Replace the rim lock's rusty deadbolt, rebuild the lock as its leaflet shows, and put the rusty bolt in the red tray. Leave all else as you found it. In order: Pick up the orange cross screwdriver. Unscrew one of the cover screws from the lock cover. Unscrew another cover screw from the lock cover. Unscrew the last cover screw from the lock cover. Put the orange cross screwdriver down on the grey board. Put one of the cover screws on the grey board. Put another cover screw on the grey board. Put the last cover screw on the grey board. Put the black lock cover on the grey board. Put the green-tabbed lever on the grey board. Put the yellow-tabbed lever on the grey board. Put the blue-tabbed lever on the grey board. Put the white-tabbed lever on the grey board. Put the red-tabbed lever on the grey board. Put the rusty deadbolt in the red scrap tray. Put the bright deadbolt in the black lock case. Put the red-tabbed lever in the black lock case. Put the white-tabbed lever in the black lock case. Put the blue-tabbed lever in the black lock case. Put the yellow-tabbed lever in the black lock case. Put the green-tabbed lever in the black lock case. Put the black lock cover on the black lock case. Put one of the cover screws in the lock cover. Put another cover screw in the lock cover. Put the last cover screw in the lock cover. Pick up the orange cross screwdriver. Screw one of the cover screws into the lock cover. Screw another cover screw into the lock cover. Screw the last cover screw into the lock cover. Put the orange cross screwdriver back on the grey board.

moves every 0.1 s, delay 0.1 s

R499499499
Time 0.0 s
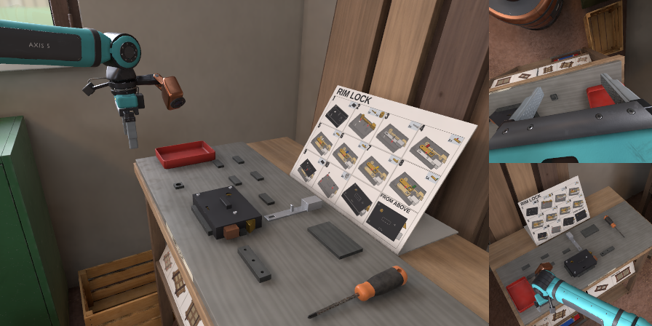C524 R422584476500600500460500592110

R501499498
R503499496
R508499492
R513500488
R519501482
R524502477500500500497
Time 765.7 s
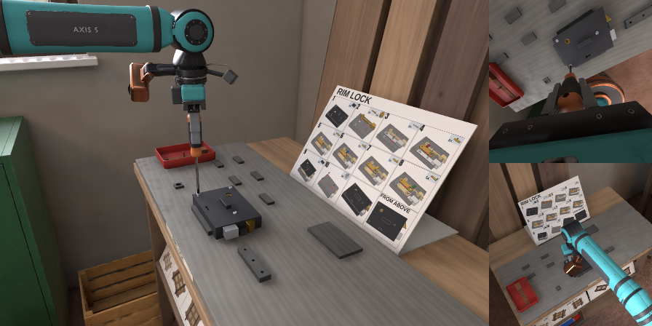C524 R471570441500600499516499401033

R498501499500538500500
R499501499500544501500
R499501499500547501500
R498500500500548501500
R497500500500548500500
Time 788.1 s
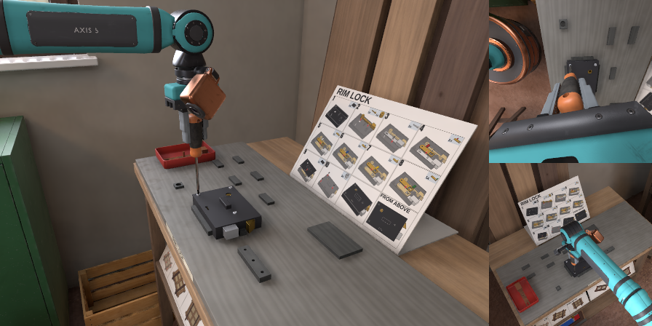C524 R471571441500600499584500555033

R500500499501527500500
R500500500500519500500
R500500500500511500500
hold
hold
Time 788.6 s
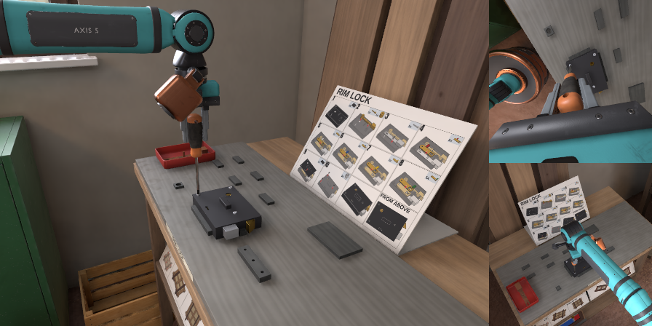C524 R471571441500600499597500523033

hold
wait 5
R500500500500504500500
R500500500500506500500
R499500500500511499500
R499500499501516499500
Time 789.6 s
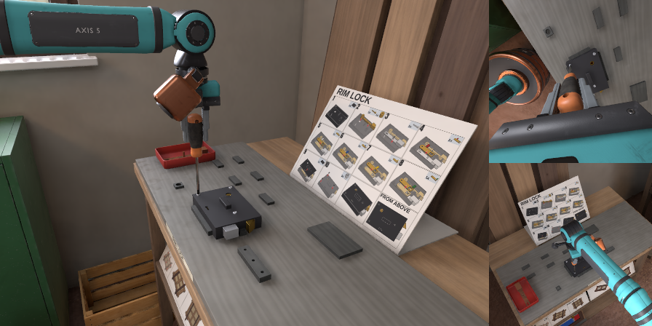C524 R471571441499600499598501520033

R499500499501521499500
R499500498501524500500
R499501500500526500500
R499501500500527500500
R499501500500528500500
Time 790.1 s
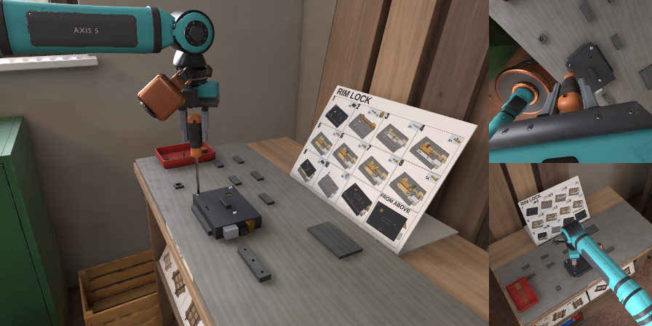C524 R471571441500600500600500493033

R499501500500528500500
R499501500500525500500
R500500500500522501500
R500501498501517501500
R500501498501513501500
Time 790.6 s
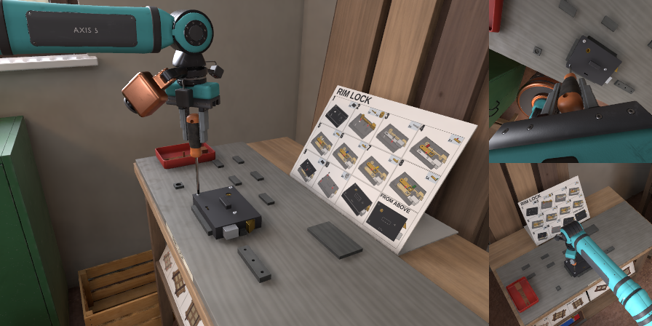C524 R471571441501600499592499460033

hold
hold
R499501500500504500500
hold
hold
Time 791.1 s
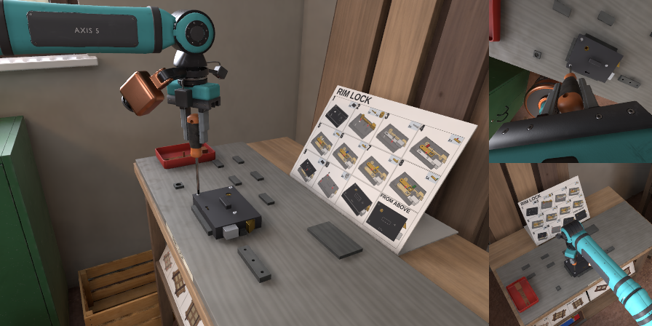C524 R471571441500600500588500452033

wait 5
R499500500500501500500
hold
R499499500500500500500
R498498499
R499497499
R499496499
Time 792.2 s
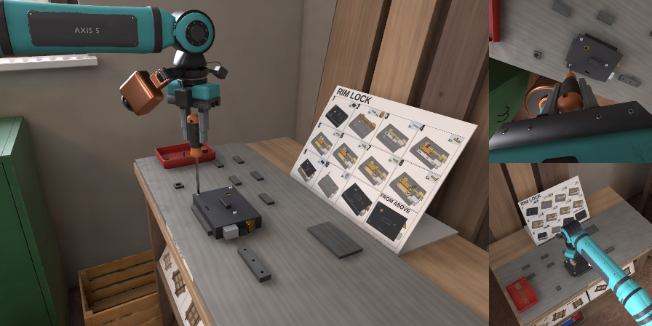C524 R471571441500600499587500451033

R499494499500500500500
R499493499
R499490500
R499487500
R499490501
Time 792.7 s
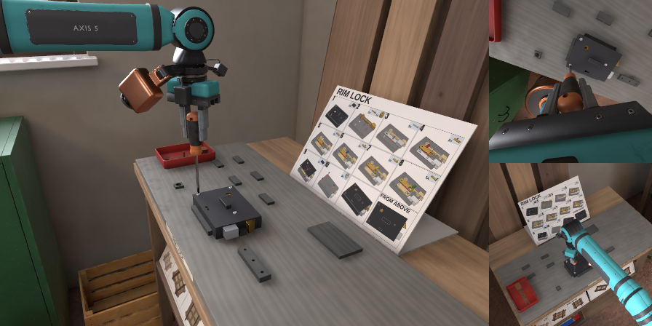C524 R471569441500600500587500451033

R499492500
R499493499
R499494499
hold
hold
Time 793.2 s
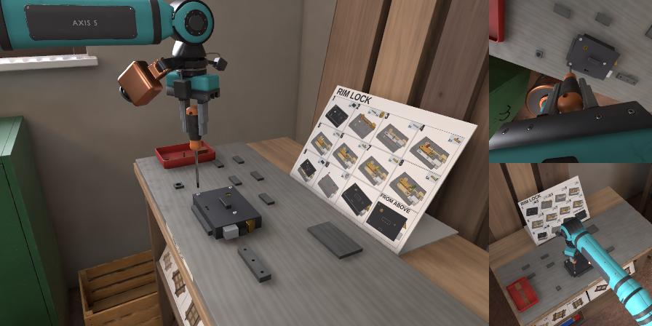C524 R471566441500600500587500451033

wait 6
R502498496501501500500
R503498494501502499500
R507497487502504499500
R509496483502505498500
R514494475503508498500
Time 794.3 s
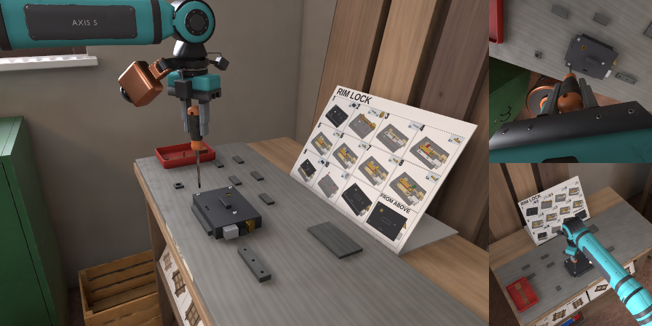C524 R472566439501600501586500450033

R516493471503510497500
R520494464504512497500
R522495461505513496500
R523498459506513494500
R521500459507512491500
